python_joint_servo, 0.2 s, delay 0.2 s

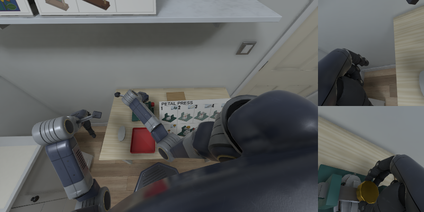R joints -36 28 24 69 -42 -76 59, 559 -127 126, -1 0 -100, 73 -68 -1, 33, tips 16 23 124, 24 72 125, 5 72 124, -9 41 63, -21 39 57. L joints -7 14 -2 121 -5 -98 7, 442 157 281, 0 0 -100, -100 0 0, 72, tips 15 12 123, 16 -106 124, 6 -43 74, -10 -40 66, -21 -39 60. Torso joints 759. Base. Head -27 57. Camera 96 -31 787, 49 -25 -84, -46 -89 0
right.servo_j([-0.629, 0.492, 0.410, 1.211, -0.737, -1.325, 1.038])
right.gripper.move(0.033)
right.move_thumb(0.016, 0.023, 0.124)
right.move_index(0.024, 0.072, 0.125)
right.move_middle(0.005, 0.072, 0.124)
right.move_ring(-0.009, 0.041, 0.063)
right.move_little(-0.021, 0.039, 0.057)
left.servo_j([-0.128, 0.237, -0.031, 2.117, -0.090, -1.715, 0.118])
left.gripper.move(0.072)
left.move_thumb(0.015, 0.012, 0.123)
left.move_index(0.016, -0.106, 0.124)
left.move_middle(0.006, -0.043, 0.074)
left.move_ring(-0.010, -0.040, 0.066)
left.move_little(-0.021, -0.039, 0.060)
torso.move(0.759)
base.move(0.000, 0.000, 0.000)
head.move(-0.472, 0.989)

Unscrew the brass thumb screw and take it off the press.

right.servo_j([-0.291, 0.331, 0.195, 1.396, -0.053, -1.073, -0.021])
right.gripper.move(0.019)
right.move_thumb(0.017, 0.052, 0.115)
right.move_index(0.022, 0.055, 0.121)
right.move_middle(0.006, 0.057, 0.120)
right.move_ring(-0.010, 0.041, 0.059)
right.move_little(-0.021, 0.039, 0.054)
left.servo_j([-0.129, 0.237, -0.032, 2.115, -0.091, -1.713, 0.119])
left.move_little(-0.021, -0.039, 0.059)
